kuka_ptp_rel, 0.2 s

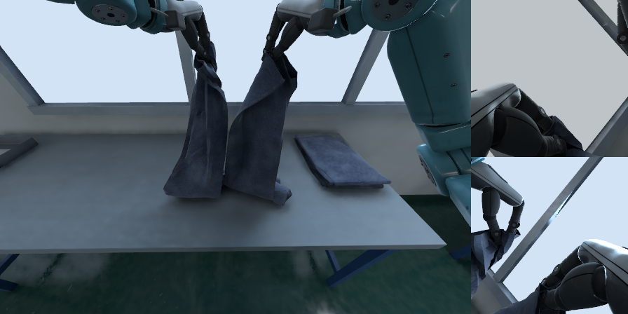R joints 94 28 -41 104 51 -77 37, 585 -77 480, 49 33 -80, 74 33 59, 0, tips 14 40 126, 22 50 126, 6 51 127. L joints 163 17 -147 91 82 -9 74, 639 74 482, 52 -28 -81, -75 30 -58, 0, tips 17 -39 125, 21 -53 126, 6 -47 126. Torso joints 273. Base. Head 0 40. Camera 168 0 537, 76 0 -64, 0 -100 0

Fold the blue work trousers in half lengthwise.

R: PTP_REL {A1 0.07, A2 0.10, A3 0.08, A4 0.39, A5 0.03, A6 -0.23, A7 0.22}
L: PTP_REL {A1 0.24, A2 0.27, A3 0.26, A4 0.44, A5 -0.91, A6 -0.33, A7 0.77}
SET_base({forward 36.0, left -0.1, turn_left 0.11})
